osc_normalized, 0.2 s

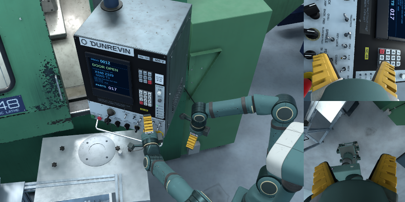R 435 -179 1236, 0 0 -100, 0 -100 0, 87. L 634 -64 1367, 62 -77 17, -11 13 98, 87. Camera 129 736 2546, 34 -58 -74, -87 -50 -1

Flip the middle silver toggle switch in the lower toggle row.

[0.000, 0.000, 0.000, 0.000, 0.000, 0.000, -1.00, 0.002, -0.001, 0.035, 0.000, 0.000, 0.000, -1.00]
